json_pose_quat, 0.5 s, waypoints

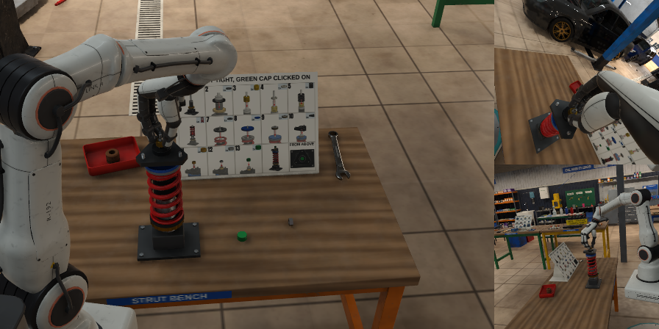R 525 -89 1043, -2 3 -100, 59 81 1, 13, tips 22 48 177, 34 82 178, 9 81 178, -14 61 80, -31 60 73. Base. Camera -550 -407 1861, 77 9 -63, 13 -99 2
{"arm": {"position": [0.525, -0.089, 1.043], "rotation": [0.015, -0.312, -0.950, -0.012], "gripper": 0.013, "thumb": [0.022, 0.048, 0.177], "index": [0.034, 0.082, 0.178], "middle": [0.009, 0.081, 0.178], "ring": [-0.014, 0.061, 0.080], "little": [-0.031, 0.060, 0.073]}, "base": [0.000, 0.000, 0.000]}

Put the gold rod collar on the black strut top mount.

{"arm": {"position": [0.525, -0.089, 1.035], "gripper": 0.000, "thumb": [0.024, 0.062, 0.172], "index": [0.032, 0.073, 0.174], "middle": [0.009, 0.074, 0.175], "ring": [-0.014, 0.062, 0.079], "little": [-0.030, 0.059, 0.073]}}
